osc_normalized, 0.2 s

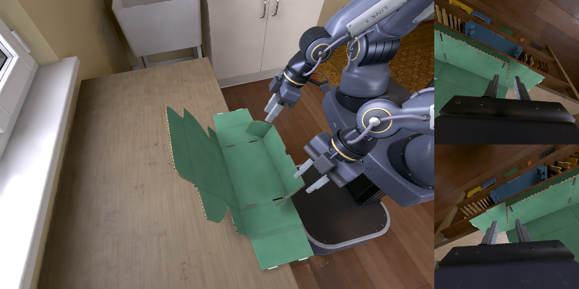R 428 -103 109, 39 0 -92, 32 94 13, 38. L 428 137 110, 39 0 -92, -32 94 -14, 33. Base. Camera 673 332 612, -10 -58 -81, -97 24 -5

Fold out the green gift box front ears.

[0.000, 0.000, 0.000, 0.000, 0.000, 0.000, 0.38, 0.000, 0.000, 0.000, 0.000, -0.006, 0.000, 0.39, 0.000, 0.000, 0.000]
